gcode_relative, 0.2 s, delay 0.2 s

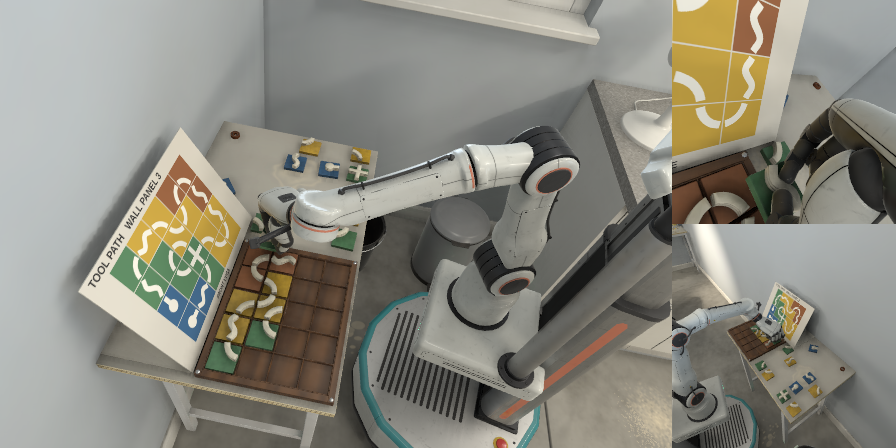R 592 162 62, 6 -5 -100, 72 -69 8, 0, tips 25 51 154, 27 80 156, 9 64 90, -15 60 80, -31 60 72. Base. Camera 312 756 930, 14 -62 -77, -93 -35 11

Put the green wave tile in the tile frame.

G91 G1 X-17.7 Y51.6 Z-0.5 A0.0 B-0.2 C0.8 S0.4
